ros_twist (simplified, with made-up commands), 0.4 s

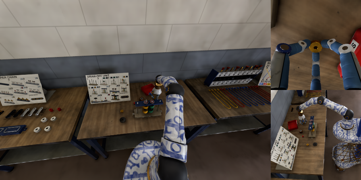R 656 -119 898, 0 1 -100, 100 -1 0, 25, tips 0 -22 147, 17 11 147, -17 10 146. Base. Camera 23 144 1621, 73 -6 -68, -8 -100 0

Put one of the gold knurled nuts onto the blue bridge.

twist: {linear: {x: -0.009, y: 0.002, z: 0.178}, angular: {x: 0.00, y: -0.01, z: 0.16}}
gripper: {position: 0.010}
thumb: {thumb_x: 0.000, thumb_y: 0.004, thumb_z: -0.003}
index: {index_x: -0.010, index_y: -0.006, index_z: -0.005}
middle: {middle_x: 0.008, middle_y: -0.002, middle_z: -0.004}
cmd_vel: {linear: {x: 0.000, y: 0.000}, angular: {z: 0.000}}
